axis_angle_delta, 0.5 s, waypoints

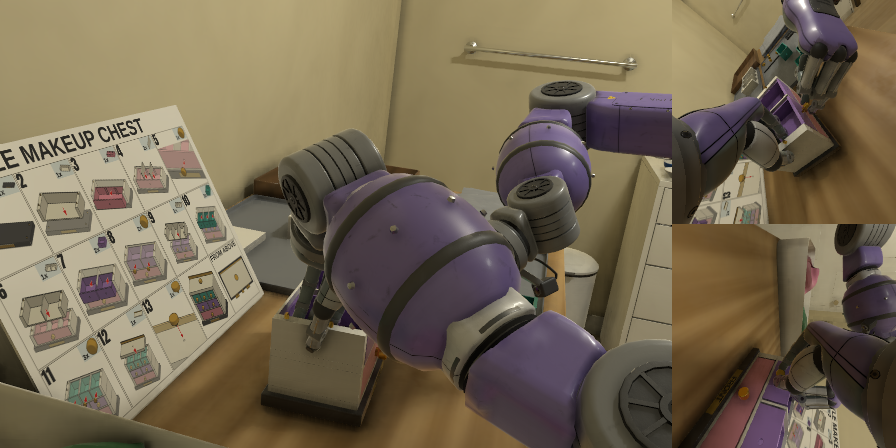R 517 80 89, 81 9 -58, -11 99 0, 3, tips 15 33 124, 16 58 126, 6 45 62, -10 43 56. L 587 124 95, 21 1 -98, -3 100 0, 10, tips 15 -34 124, 21 -59 125, 4 -59 125, -12 -59 121. Base. Camera 419 728 426, 24 -92 -32, -95 -28 9

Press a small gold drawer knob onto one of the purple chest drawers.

right position: 0.1 0.0 0.0; gripper: 0.0; thumb: 0.0 1.3 -0.4; index: 0.2 -1.3 -0.5; middle: 0.0 -0.1 0.1; ring: 0.0 -0.1 0.1
left position: 0.0 -0.1 0.0; rotation: -0.20 -0.01 0.98 0.2; gripper: 0.0; thumb: 0.2 -2.0 -0.8; index: 0.0 0.6 -0.2; middle: 0.1 0.5 -0.3; ring: 0.0 0.3 -0.1
base: 0.0 0.0 0.0
